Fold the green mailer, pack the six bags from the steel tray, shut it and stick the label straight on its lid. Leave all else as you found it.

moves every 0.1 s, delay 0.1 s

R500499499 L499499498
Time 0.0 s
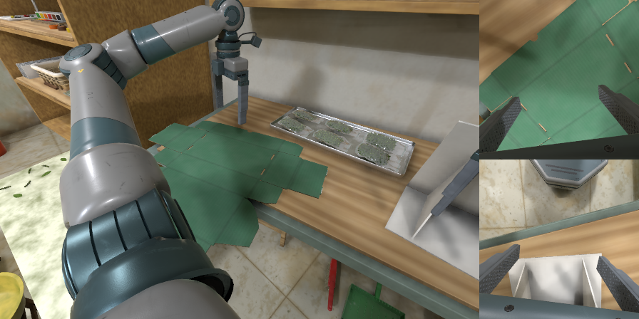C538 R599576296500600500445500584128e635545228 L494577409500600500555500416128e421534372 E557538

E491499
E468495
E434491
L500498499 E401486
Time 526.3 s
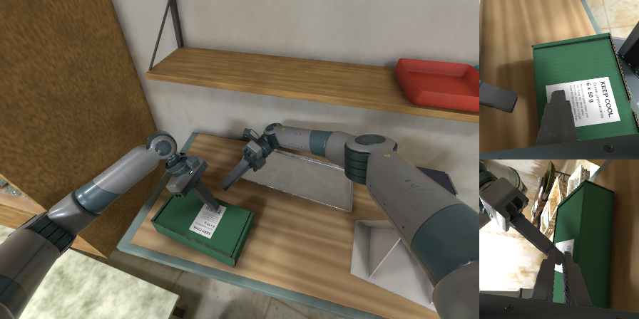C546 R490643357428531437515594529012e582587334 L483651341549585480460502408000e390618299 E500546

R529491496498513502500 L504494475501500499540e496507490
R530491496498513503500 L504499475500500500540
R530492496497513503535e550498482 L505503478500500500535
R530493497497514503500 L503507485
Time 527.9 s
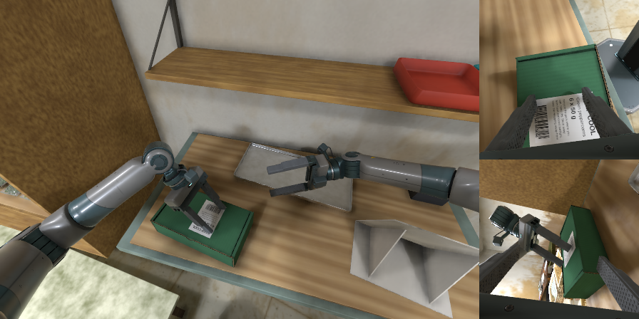C546 R527635355402518488517598509128e638585303 L484652332550585481460503408075e387621295 E500546

L472496511
L472502512
L477505509
L486508505
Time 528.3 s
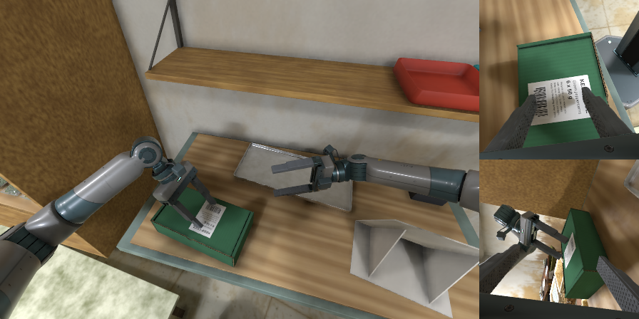C546 R529634355402517491516598508128e641584301 L476651336550585481460503408075e383618294 E500546

L493508501
L499508499
L501508498
hold
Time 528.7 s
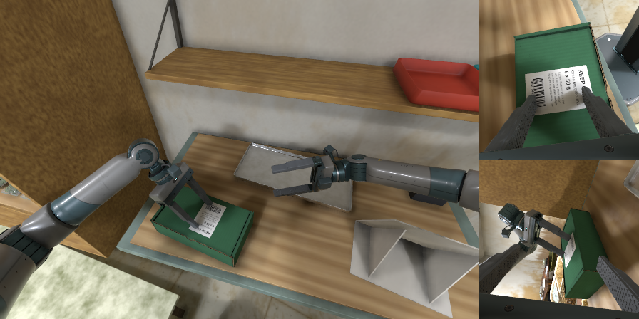C546 R529634355402517491516598508128e641584301 L473654337550585481460503408075e381618292 E500546

L501504498
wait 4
R499499499
hold
hold
L499498498
L498491499
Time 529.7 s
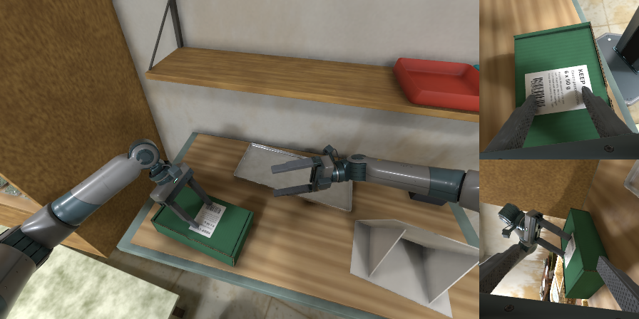C546 R529634355402517491516598508128e641584301 L473654337550585481460503408075e381618292 E500546

L497485500
L495480502
L493474502
L490468503500500499530
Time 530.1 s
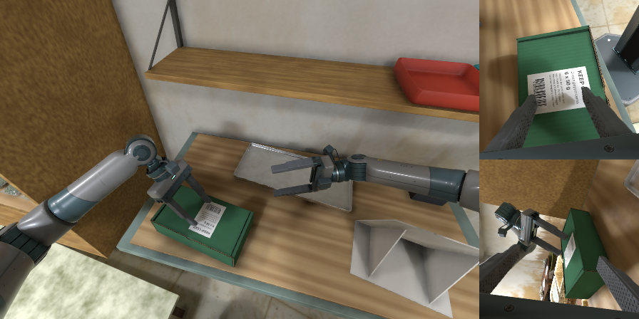C546 R529634355402517491516598508128e641584301 L472649337550585481460503408075e380615293 E500546

L484464503501501497500
L479465502501501495540
L475466501502501493523
L473468501502501492500
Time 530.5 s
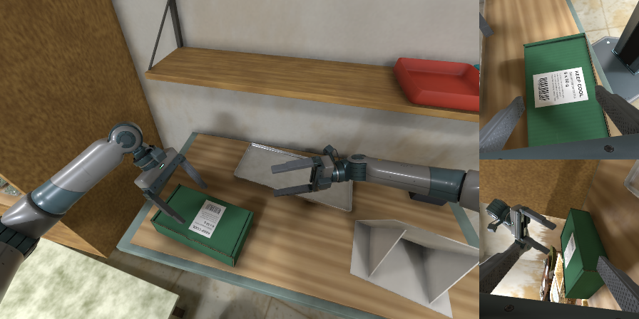C546 R529634355402517491516598508128e641584301 L466637339553583482460506409128e374610293 E500546

L473468501502501491500
L473469502502501491500
L473469503502500491500
L474471503502500492500
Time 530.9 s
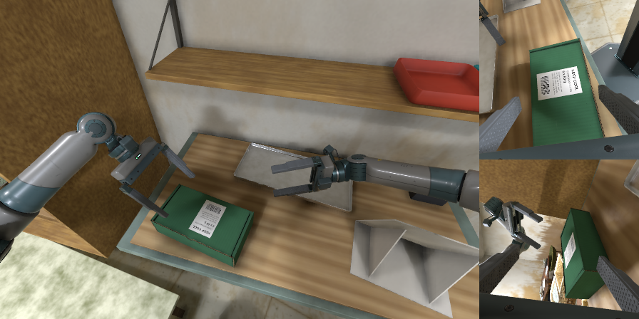C546 R529634355402517491516598508128e641584301 L458628339560578483459512409128e369606289 E500546

L477475502502500493500
L482480501502501495500
L489488500
hold
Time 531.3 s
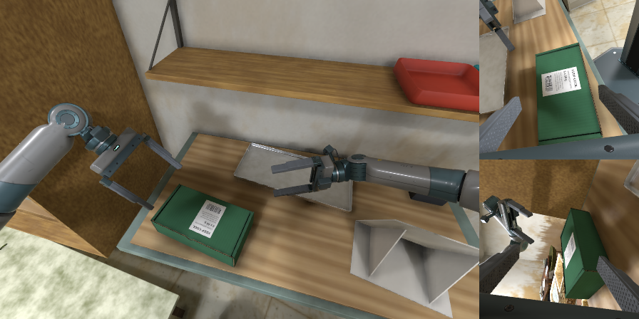C546 R529634355402517491516598508128e641584301 L450620340566574485460517410128e363602285 E500546

L499498499500500499500
hold
hold
hold
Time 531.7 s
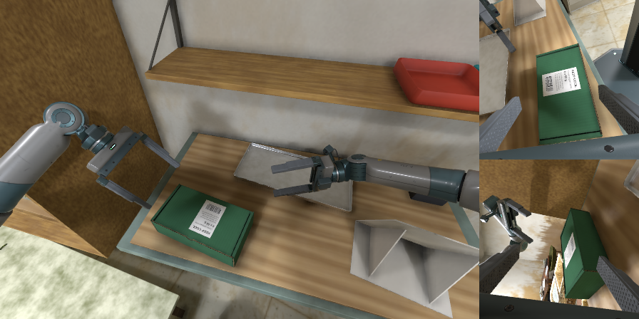C546 R529634355402517491516598508128e641584301 L450619340567573485460518410128e362602284 E500546

L500499499
hold
hold
hold
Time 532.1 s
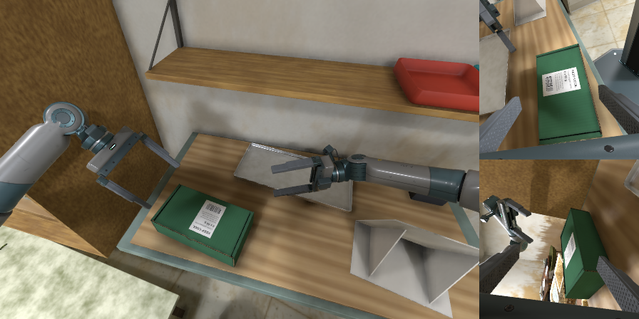C546 R529634355402517491516598508128e641584301 L450619341567573485460518410128e362602284 E500546

hold
hold
hold
hold
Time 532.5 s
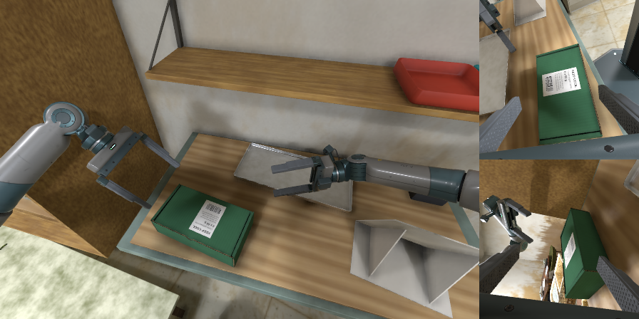C546 R529634355402517491516598508128e641584301 L450619341567573485460518410128e362602284 E500546

done
